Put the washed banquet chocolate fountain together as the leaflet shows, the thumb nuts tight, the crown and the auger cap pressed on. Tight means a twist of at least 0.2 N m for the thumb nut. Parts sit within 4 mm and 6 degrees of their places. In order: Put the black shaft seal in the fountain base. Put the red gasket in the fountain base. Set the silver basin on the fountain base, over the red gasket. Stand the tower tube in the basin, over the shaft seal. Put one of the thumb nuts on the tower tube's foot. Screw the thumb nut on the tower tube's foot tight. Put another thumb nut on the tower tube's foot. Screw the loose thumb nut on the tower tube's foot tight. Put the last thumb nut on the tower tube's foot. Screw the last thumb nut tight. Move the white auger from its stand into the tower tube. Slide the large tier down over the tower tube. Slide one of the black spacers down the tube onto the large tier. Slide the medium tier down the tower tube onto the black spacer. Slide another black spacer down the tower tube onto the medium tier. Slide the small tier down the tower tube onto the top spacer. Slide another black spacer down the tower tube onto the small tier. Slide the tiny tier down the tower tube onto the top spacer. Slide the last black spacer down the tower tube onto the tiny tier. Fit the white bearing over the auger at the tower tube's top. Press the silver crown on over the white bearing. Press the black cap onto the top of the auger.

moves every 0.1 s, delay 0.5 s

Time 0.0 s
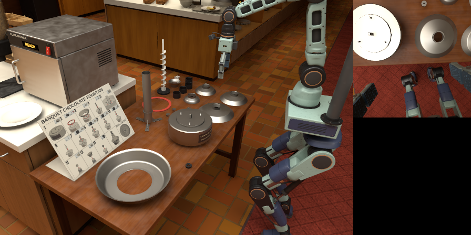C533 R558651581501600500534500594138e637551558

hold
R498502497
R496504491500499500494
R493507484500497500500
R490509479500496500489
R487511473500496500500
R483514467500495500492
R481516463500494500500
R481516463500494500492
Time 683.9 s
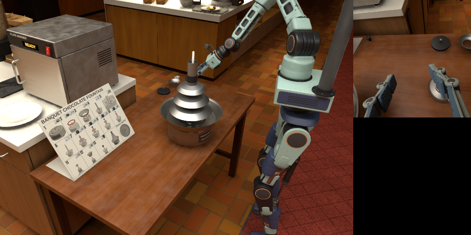C533 R525685638432571516525501597070e623563629

R501531516501505500500
R501529512500504499500
R501523508
R501518504500502500500
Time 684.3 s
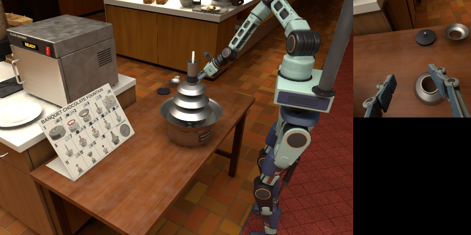C533 R526700649434571524536502593070e621577634

R501513502
R500509500
R500505499
hold
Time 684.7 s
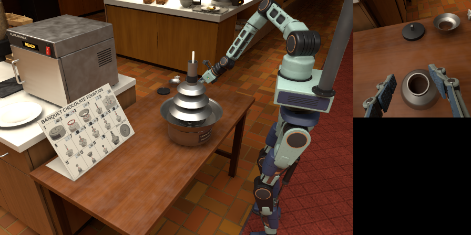C533 R526713655436572528541501591070e618589637

hold
hold
hold
R500500500500500500493
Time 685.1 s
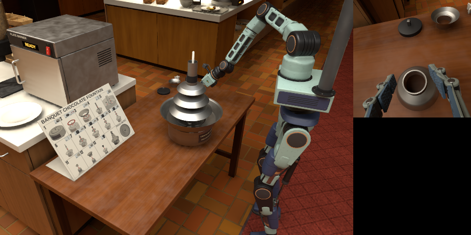C533 R526717655436571529542501591070e618593637

R500502501
R500504501
R500505500
R501506499
R501506499
R500506500
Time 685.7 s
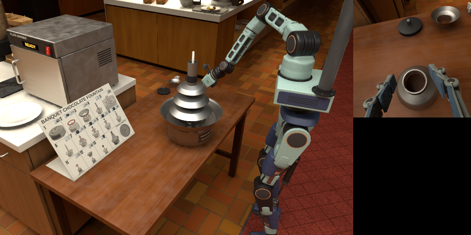C533 R526717655436571529542501591063e618593637

R500505500
R500503500
hold
hold
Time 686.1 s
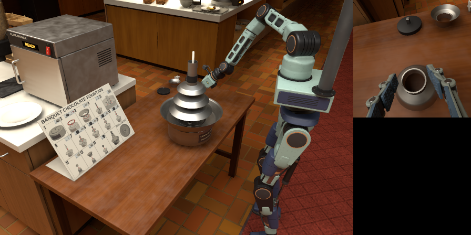C533 R527720655436571529542501591063e618595637

R500500500500500500475
hold
hold
hold
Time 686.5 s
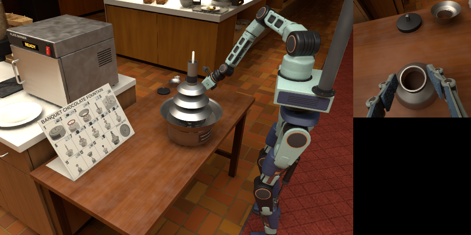C533 R527721655436571529542501591063e617597637

hold
hold
R500499500
R500498500
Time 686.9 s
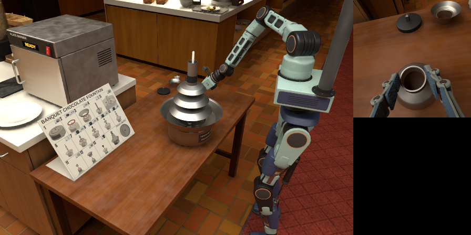C533 R527721655436571529542501591052e618597637

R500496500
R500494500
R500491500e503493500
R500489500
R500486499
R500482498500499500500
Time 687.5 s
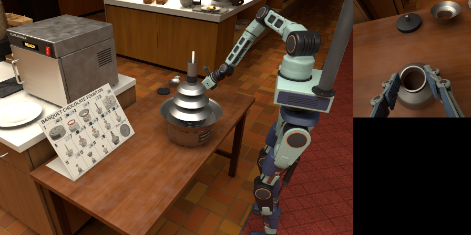C533 R527721655436571529542501591051e617596637

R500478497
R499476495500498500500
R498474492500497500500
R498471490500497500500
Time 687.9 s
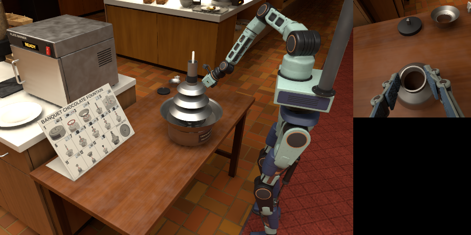C533 R527716655436571529542501591051e618592637

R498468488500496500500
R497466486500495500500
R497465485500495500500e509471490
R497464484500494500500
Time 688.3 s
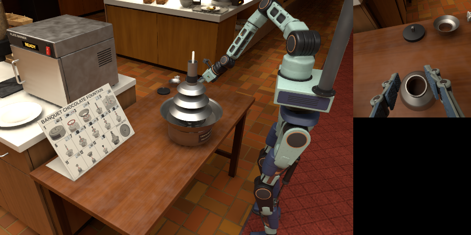C533 R526705653435571527539501592048e619582635

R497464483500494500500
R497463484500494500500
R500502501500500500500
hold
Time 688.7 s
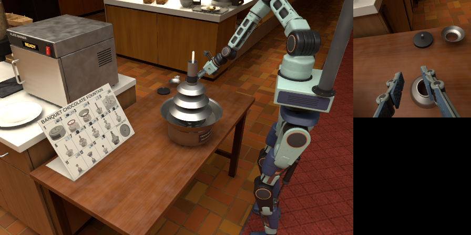C533 R525691647434571523534501594038e621568631

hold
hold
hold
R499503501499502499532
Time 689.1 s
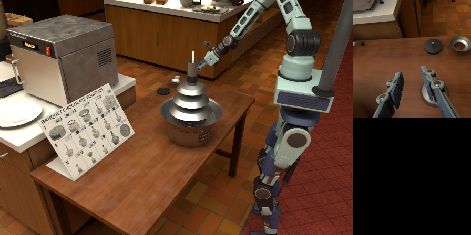C533 R525680642433572520528500596038e623559627

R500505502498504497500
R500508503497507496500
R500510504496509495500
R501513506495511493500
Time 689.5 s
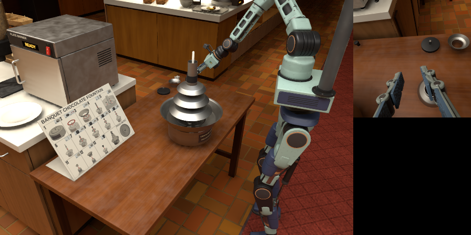C533 R525683643433571520529500596038e622562628

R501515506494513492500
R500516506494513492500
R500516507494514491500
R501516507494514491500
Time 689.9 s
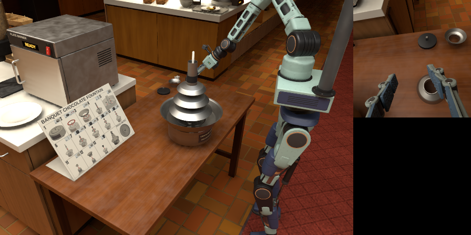C533 R525686645439576523538503592070e615560626

R501515506494514491500
R501515506494514491500
R500515506494513491500
R500516506494513491500
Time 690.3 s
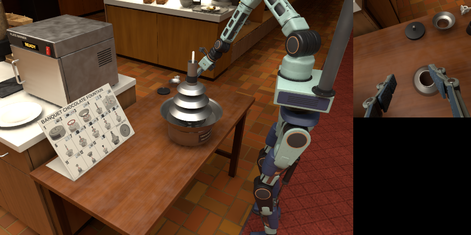C533 R525693648453585526556506583070e598557618

R500515506495513492500
R500515505496512493500
R500516505496510493500
R501518504497508495500
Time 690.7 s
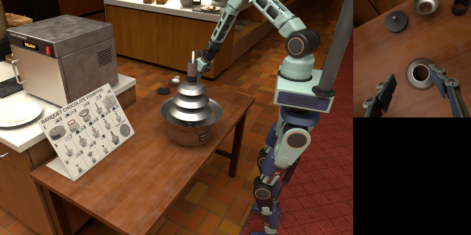C533 R525700650470592525572506569070e579559606

R501519502498506497500
R501518502
R500515501
R501511500
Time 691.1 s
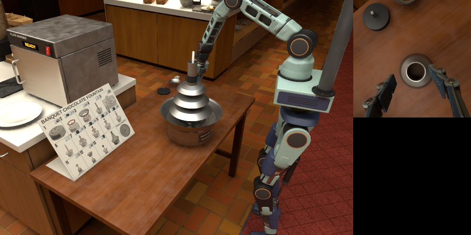C533 R525707653484596521584502555070e564568595

R500507500
R500504500500500499500
hold
R500500499500500500500
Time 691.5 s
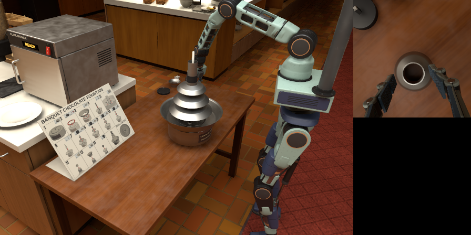C533 R525714654488597520587501550070e560576594

hold
hold
hold
R500500500500500500491
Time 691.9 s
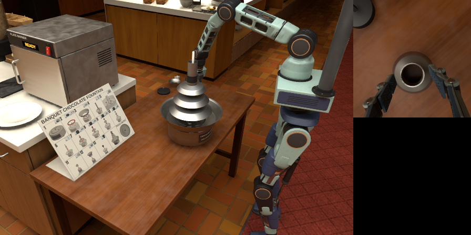C533 R525716654488597520587500550070e559578594

R500503500
R500505500
R500506500
R500506500
R500506500
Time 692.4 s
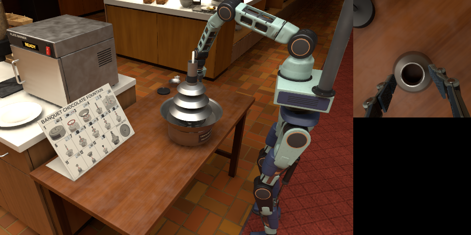C533 R525716654488597520587500550070e560578594

R499505500
R499505500
R500505500
R500504500
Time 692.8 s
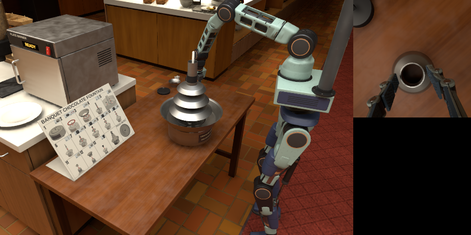C533 R525718654488597520587500550061e559580595

R500503500
hold
R500502500
hold
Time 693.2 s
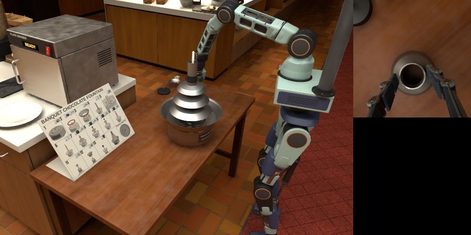C533 R525721654488597520587500550061e559582596

R500502500
hold
R500502500
R500502500
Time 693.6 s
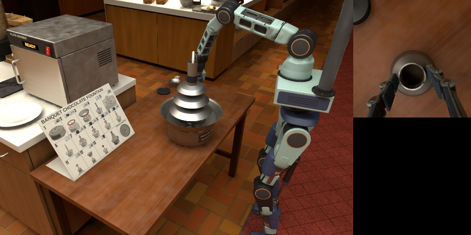C533 R525722654488597520587500550061e559583596

hold
R500503500
hold
R500500500
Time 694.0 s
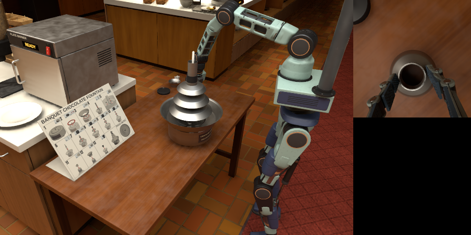C533 R525723654488597520587500550061e559583596

hold
hold
hold
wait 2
R500499500
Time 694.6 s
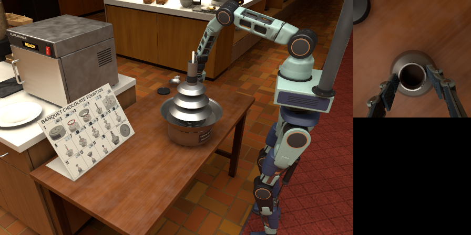C533 R525723654488597520587500550061e559583596

R500498500
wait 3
R500500500500500500477
hold
hold
